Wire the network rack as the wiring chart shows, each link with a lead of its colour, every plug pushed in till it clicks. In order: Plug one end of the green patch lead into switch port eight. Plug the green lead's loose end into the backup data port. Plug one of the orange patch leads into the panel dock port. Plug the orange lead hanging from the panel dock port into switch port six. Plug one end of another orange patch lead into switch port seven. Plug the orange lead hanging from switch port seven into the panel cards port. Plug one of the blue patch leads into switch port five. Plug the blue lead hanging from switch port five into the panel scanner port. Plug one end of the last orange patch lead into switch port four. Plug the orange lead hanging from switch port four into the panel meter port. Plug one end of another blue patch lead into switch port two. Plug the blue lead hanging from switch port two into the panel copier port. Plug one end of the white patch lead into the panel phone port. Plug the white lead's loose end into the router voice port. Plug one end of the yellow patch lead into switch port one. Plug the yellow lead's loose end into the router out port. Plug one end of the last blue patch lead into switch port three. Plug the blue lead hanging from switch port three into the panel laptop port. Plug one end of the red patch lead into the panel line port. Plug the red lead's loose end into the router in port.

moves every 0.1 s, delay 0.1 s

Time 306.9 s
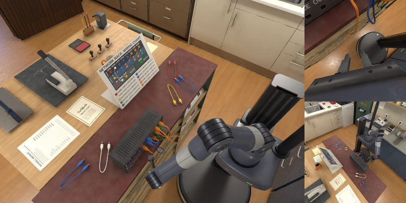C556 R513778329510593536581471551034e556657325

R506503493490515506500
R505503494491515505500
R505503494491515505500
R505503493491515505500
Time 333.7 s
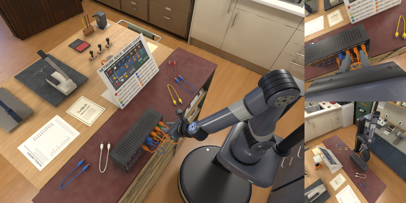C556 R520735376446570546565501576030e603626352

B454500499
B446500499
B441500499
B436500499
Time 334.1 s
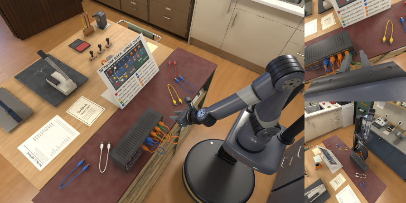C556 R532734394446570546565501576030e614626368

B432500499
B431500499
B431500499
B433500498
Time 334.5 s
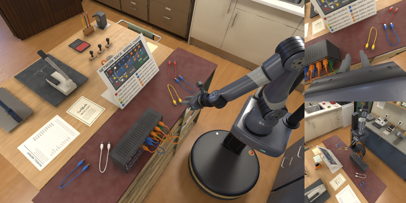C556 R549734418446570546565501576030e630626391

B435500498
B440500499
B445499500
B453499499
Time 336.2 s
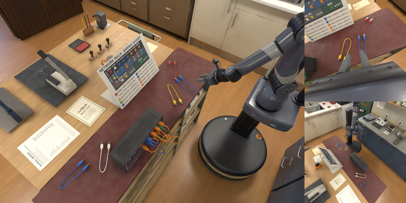C556 R574736457447570547566501575030e656627431

R484515520500505499500
R479516522500505500500
R478517525500505500500
R479518526500505500503
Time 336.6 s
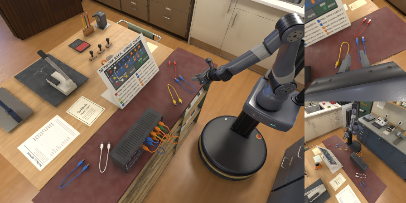C556 R567742465451571550571500570030e644631434

R479518526501504501500
R480517526501504501500
R480517526500504502496
R480516525500503502495
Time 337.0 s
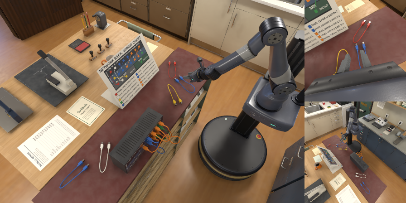C556 R557750477454571554576500565033e631638439

R480516524501503502500
R482514521
R486516516500502501500
R491518511500502500500
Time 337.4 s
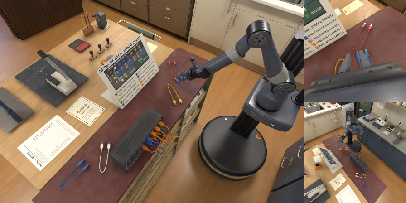C556 R549757487455569556579501562028e621646444

R495517505500501499500
R498515501500500498500
R501511499
R501507499
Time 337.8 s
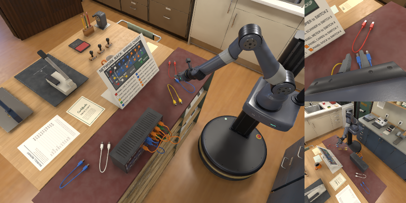C556 R546765490457570557580500560028e615652447

R501502499499500500500
hold
R501499500500500500500
hold
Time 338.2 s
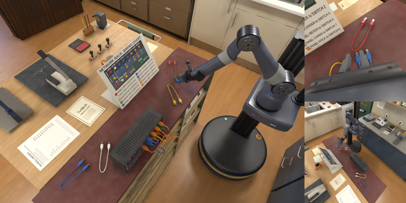C556 R546767490457571556580500560028e615653447

hold
hold
R501501499
R501504499
R501505499
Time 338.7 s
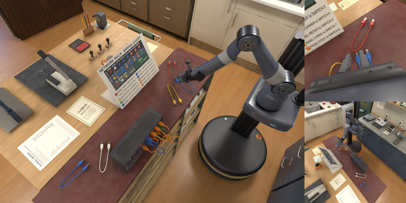C556 R546767490457571556580500560028e614653447

R501505499
R501505498
R502505498
R502505499
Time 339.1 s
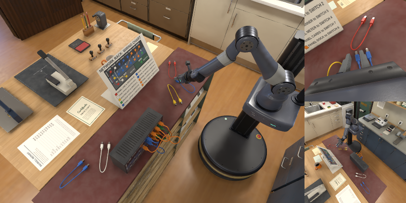C556 R546769490457571556580500560028e613655447

R501505500
R501506500
R501506499
R501505499
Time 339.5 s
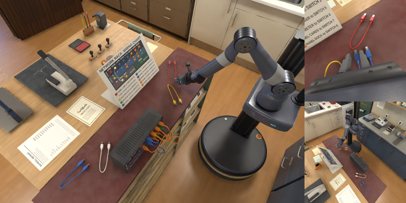C556 R547772489457571556580500560028e612656447

R501504499
R502505500
R502505500
R501505500
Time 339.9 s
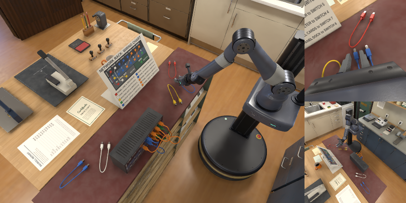C556 R547774489457571556580500560028e610658448

R501505500
R501505500
R501503500
R501502500
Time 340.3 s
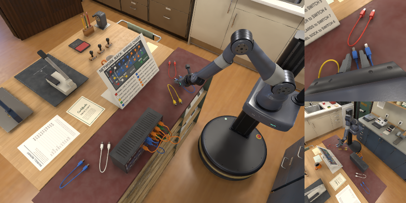C556 R547777489457571556580500560028e609660448

hold
hold
R501501500500500500472
hold
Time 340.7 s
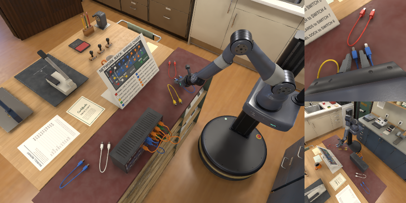C556 R547777489457571556580500560028e609660448

hold
hold
hold
hold
hold
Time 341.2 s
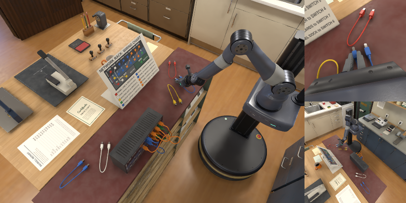C556 R547777490457571557580500560013e609660448

hold
R500499499
R500497499
R500492499
R501487500
R501482500
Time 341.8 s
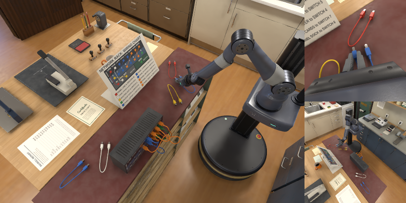C556 R547775489457571556580500560013e610659448

R501479499501500499500
R501475499502500499500
R501473499504499500500
R503470500505498500500
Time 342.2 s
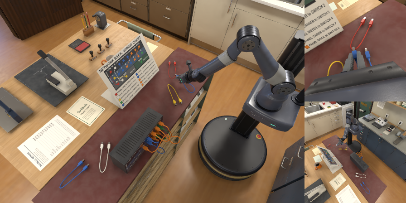C556 R547766489458570558580498561013e614653446

R504468501506498499500
R503467502507499499500
R502467503508499500500
R502467504508498500500
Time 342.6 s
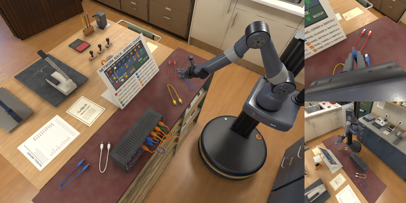C556 R548752490456564563578492562013e621646444

R503468504507498500500
R503467501507499500500
R503466499507499500500
R504466499507499500500
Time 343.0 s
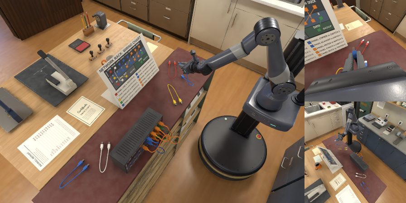C556 R549738491455557568576485563013e628640441

R505467500507500500500
R505467500507500500500
R504468500506500500500
R504467499506499500500
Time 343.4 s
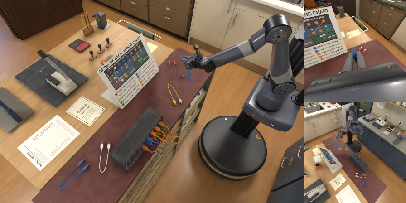C556 R551724491454550573576478562013e636635439

R504468498507499500500
R504468498507500500500
R503469498506501501500
R503467497506501501500
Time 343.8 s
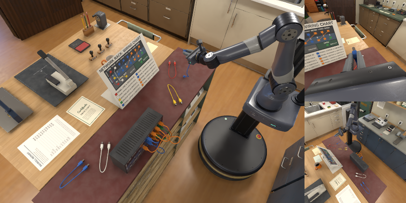C556 R553710490454543578575473560013e644631437

R503465497506500500500
R503467496505500500500
R504469494505500500500
R504469490505499500500
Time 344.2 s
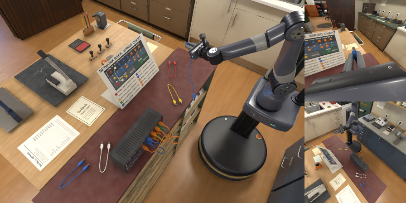C556 R554696488454536581576468557013e650628435

R505470487505498500500
R506473484505498499500
R507476481505497498500
R506476478504497498500
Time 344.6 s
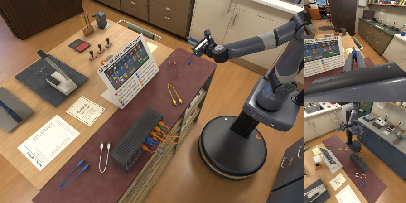C556 R556684482452531582574463557013e658626433

R505477477504497498500
R504479476504497498500
R505479476504496499500
R506478477503496499500
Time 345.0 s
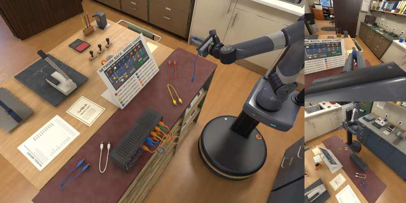C556 R558674472449527582570458558013e665625431

R506477478503496499500
R506478478503496499500
R506480477503496499500
R506480477503497499500
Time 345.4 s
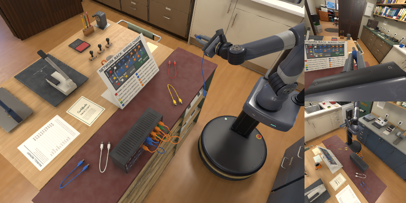C556 R561665462444524579565454560013e672624430

R504480478503497499500
R503482482502497499500
R504486486501497499500
R503490489
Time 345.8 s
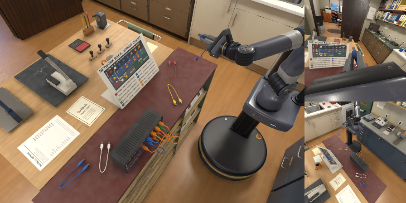C556 R563657453441523578562451561013e676623431

R501494493501499500500
R500498497
R500500499
hold
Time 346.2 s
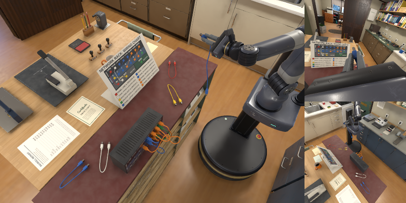C556 R564655451440522577561450562013e677623431

hold
hold
hold
B503500500
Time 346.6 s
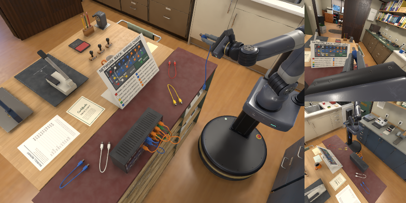C556 R564655451440522577561450562013e677623431

B511500500
B520500500
B529500500
B538500500
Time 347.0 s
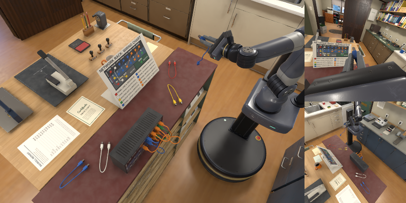C556 R560655446440522577561450562013e675623427

B545500501
B551501501
B558501501
B563500500
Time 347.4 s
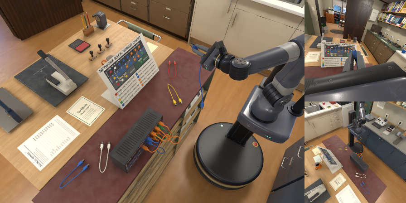C556 R549655429440522577561450562013e664623412

B566500500
B569500501
B570501501
B569501500
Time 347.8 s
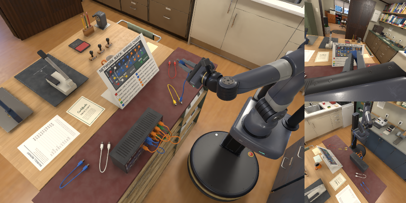C556 R531655405440522577561450562013e647623389

B570500500
B566500501
B563500501
B557501501
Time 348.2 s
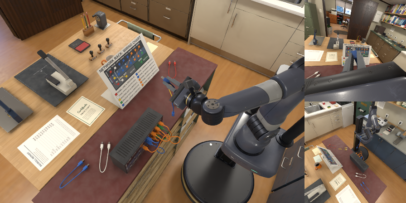C556 R515655380440522577560450562013e630623364

B552501501
B545500500
B538500500
B529500500
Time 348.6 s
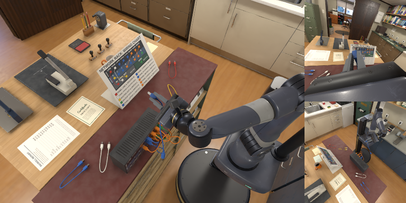C556 R502655363440522577560450562013e617623346

B520500500
B512500500
hold
hold
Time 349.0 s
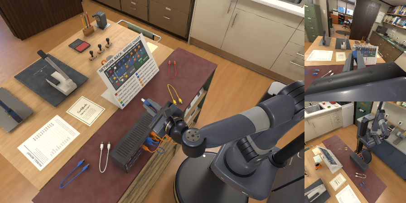C556 R498655356440522577560450562013e612623338

hold
hold
hold
R500501497
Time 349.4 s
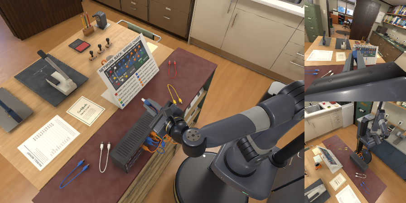C556 R498655357440522577560450562013e612623338

R501502493500499499500
R502503487501498498500
R503505482501497498500
R503508475501496497500
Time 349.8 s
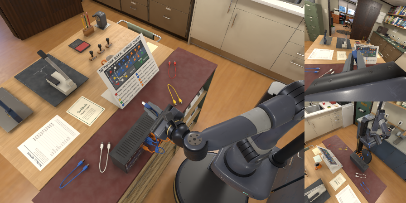C556 R499656352438522576558448563013e612623337

R503510470501495496500
R503515469502496495500
R503520472503497494500
R502526479504499492500
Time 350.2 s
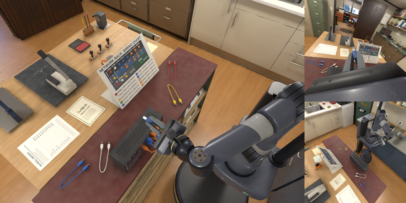C556 R500661340435524572551443565013e610623336

R502530484504501491500
R500534490505502490500
R500535495506503490500
R500537496507504490500
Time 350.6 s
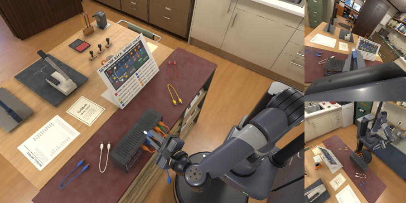C556 R501675334440528575543432560013e603624331

R500537495507504490500
R500536495507504490500
R500536495507504489500
R499536496507504490500
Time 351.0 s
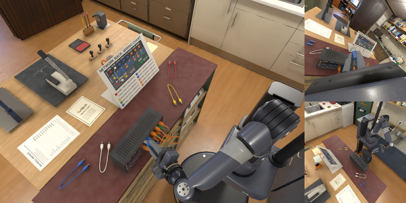C556 R501691331449527582536420549013e591628323

R499537498508504491500
R499537498508503491500
R499536498507504491500
R499535499507504491500
